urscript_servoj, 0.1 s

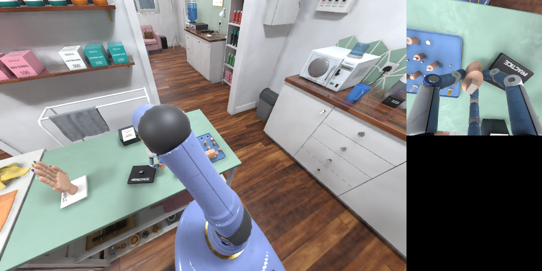R joints -38 27 -22 107 13 49 -58, 472 150 110, 0 -1 -100, 38 92 -1, 33, tips 0 -26 146, 20 12 146, -20 12 146. Torso joints 526. Base. Camera 12 117 731, 62 -30 -72, -43 -90 0
servoj([-0.6583, 0.4713, -0.3847, 1.8715, 0.2236, 0.8473, -1.0180])
rq_move(196)
set_thumb([0.000, -0.026, 0.146])
set_index([0.020, 0.012, 0.146])
set_middle([-0.020, 0.012, 0.146])
set_torso([0.526])
set_base([0.000, 0.000, 0.0000])

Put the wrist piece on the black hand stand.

servoj([-0.7380, 0.5052, -0.4566, 1.8147, 0.2841, 0.8927, -0.7326])
rq_move(223)
set_thumb([0.000, -0.010, 0.140])
set_index([0.004, 0.001, 0.138])
set_middle([-0.004, 0.000, 0.137])
